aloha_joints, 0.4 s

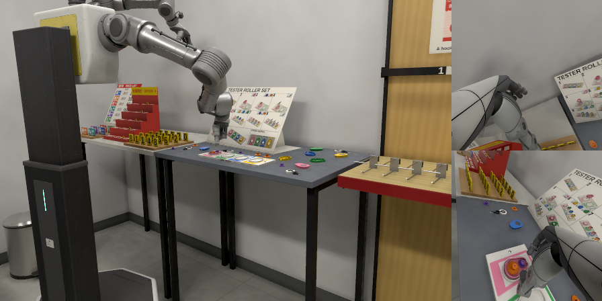R joints -5 71 -35 120 44 -31 21, 442 -376 903, -5 10 -99, 89 46 0, 22, tips 15 24 122, 17 78 124, 7 47 80, -11 44 71. L joints 114 37 -89 78 -95 72 -112, 673 -41 1348, 0 0 -100, -100 0 0, 104, tips 9 10 133, 25 -112 135, 7 -113 135, -11 -113 131. Torso joints 892. Base. Camera -933 -1251 1196, 84 51 -19, 51 -86 -3
[1.997, 0.645, -1.559, 1.360, -1.652, 1.253, -1.958, 1.00, 0.009, 0.010, 0.133, 0.025, -0.112, 0.135, 0.007, -0.113, 0.135, -0.011, -0.113, 0.131, -0.079, 1.236, -0.616, 2.095, 0.774, -0.548, 0.364, 0.21, 0.015, 0.024, 0.122, 0.017, 0.078, 0.124, 0.007, 0.047, 0.080, -0.011, 0.044, 0.071, 0.892, 0.000, 0.000, 0.000]

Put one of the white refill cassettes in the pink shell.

[1.997, 0.645, -1.559, 1.360, -1.652, 1.253, -1.958, 1.00, 0.009, 0.010, 0.133, 0.025, -0.112, 0.135, 0.007, -0.113, 0.135, -0.011, -0.113, 0.131, 0.118, 1.174, -0.680, 1.953, 0.825, -0.616, 0.301, 0.25, 0.015, 0.021, 0.122, 0.016, 0.080, 0.124, 0.007, 0.047, 0.080, -0.011, 0.044, 0.071, 0.892, 0.000, 0.000, 0.000]
